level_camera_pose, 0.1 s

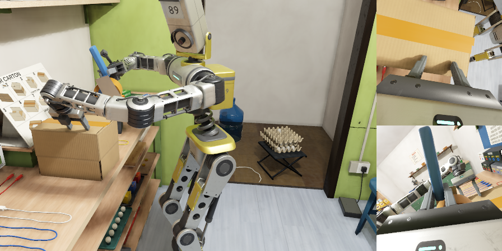R -325 287 1226, -7 -11 -99, -94 34 3, 22. L -406 456 1083, 10 81 57, 99 0 -17, 60. Base. Camera 675, 1 38 92, 100 -1 0
R419572556493489401406534503022 L399614521510581557599500483060 B500500500

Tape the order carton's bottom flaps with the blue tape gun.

R412574564489497401410542509000 L399616521511582556598498483060
